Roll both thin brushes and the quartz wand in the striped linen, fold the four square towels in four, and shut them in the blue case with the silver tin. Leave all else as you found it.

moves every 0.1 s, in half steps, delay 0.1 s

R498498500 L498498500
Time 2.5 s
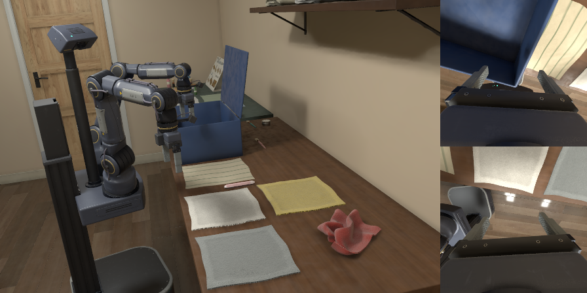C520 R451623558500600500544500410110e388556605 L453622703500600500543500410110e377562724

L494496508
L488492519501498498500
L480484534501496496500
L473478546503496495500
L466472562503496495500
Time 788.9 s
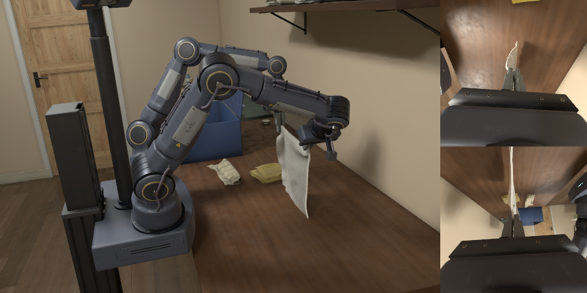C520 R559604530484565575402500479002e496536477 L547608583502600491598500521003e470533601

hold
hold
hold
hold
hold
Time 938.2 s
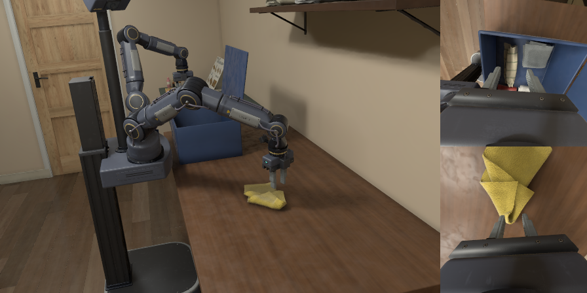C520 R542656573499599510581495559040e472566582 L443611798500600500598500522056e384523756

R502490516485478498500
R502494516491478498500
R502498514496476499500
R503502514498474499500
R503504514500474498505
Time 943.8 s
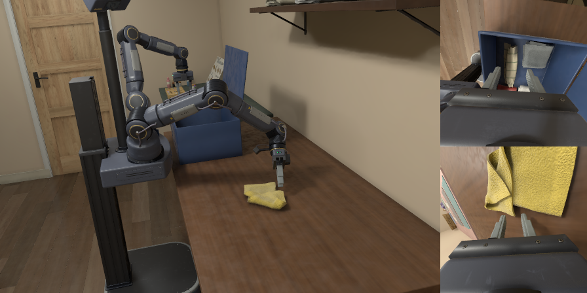C520 R547668595496575434504566575032e491575614 L443611798500600500598500522056e384523756

R500516467
R497506466
R496502470
R498498478
R498498484
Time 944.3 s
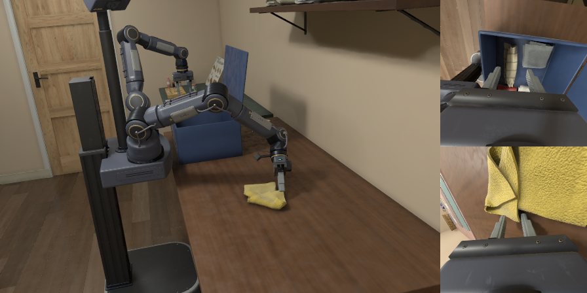C520 R547671587496575434504566575032e491578611 L443611798500600500598500522056e384523756

hold
hold
R500498500
hold
hold
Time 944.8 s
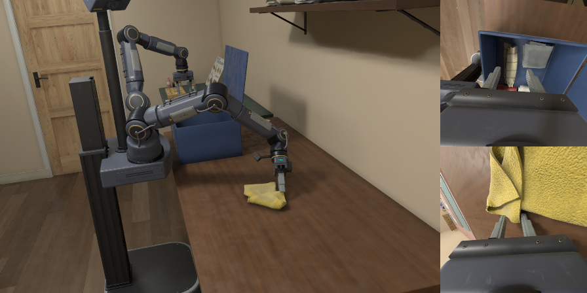C520 R547671586496575434504566575032e491578610 L443611798500600500598500522056e384523756

R498498499500500500494
hold
R498500499
hold
hold
R498498500500500498495
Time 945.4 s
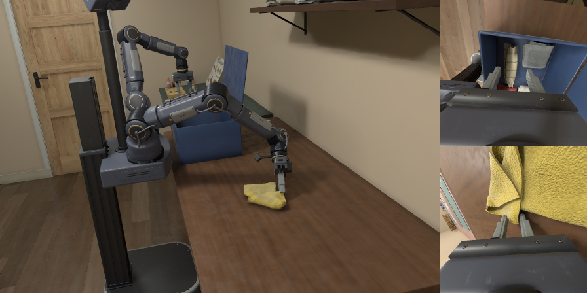C520 R547671586496575434504566575026e491578610 L443611798500600500598500522056e384523756

hold
hold
R500500498500500500495
hold
hold
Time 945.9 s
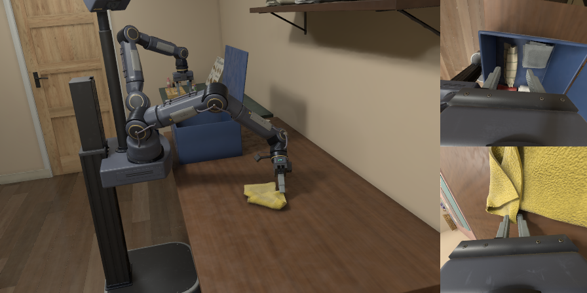C520 R547671586496575434505567575016e491578610 L443611798500600500598500522056e384523756

R498498499500500500495
hold
R498500499500500500494
hold
hold
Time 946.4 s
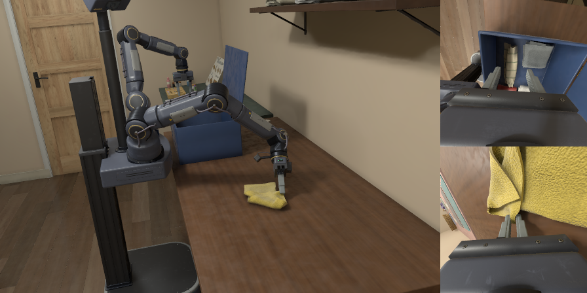C520 R547672586496575434505567575011e491578610 L443611798500600500598500522056e384523756

hold
R498498499500500500496
hold
R498500499500500500492
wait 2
R500498500
hold
